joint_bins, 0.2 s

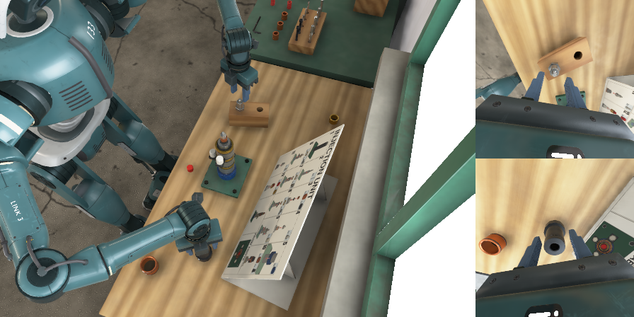R joints 73 42 -96 95 -105 74 -71, 461 -197 52, 0 0 -100, 81 59 0, 54. L joints 83 64 -97 117 -99 80 121, 391 271 136, 0 1 -100, 91 -41 0, 41. Torso joints 406. Base. Camera 682 -443 1032, -20 47 -86, 93 36 -2

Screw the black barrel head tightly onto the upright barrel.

128 128 128 128 128 128 128 39 128 128 128 128 128 128 128 95 128 128 128 128
